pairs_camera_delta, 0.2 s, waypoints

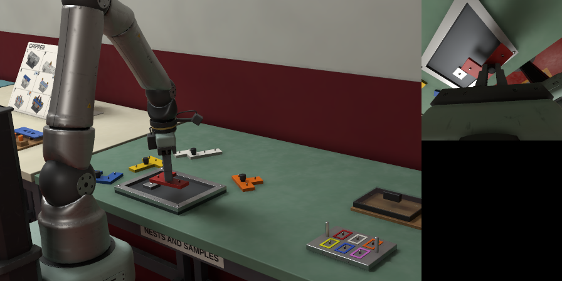R -111 89 1715, 6 95 31, 14 30 -94, 17. Camera 695, -6 -95 -31

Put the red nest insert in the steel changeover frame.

position x=-22 y=+4 z=+26 rotation rx=+0.3 ry=+5.2 rz=+1.7 grip=-17
